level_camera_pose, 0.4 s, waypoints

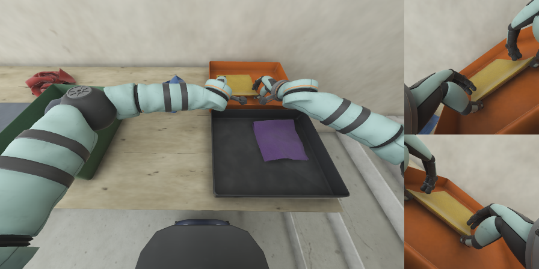R 218 377 439, -20 91 36, 0 -37 93, 26, tips 13 21 105, 18 59 106, 3 59 105. L 87 377 437, 23 90 36, 1 37 -93, 26, tips 13 -20 104, 17 -58 105, 3 -59 105. Base. Head 0 40. Camera 1203, 0 85 53, 100 0 0
R555594360480591536500463593026t500500500i500500500m500500500 L522594359523590536501537407026t500500500i500500500m500500500 B500500500 E500500

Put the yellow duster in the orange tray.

R554594359480591535500464593026t500499500 L522593358524591535501536407026
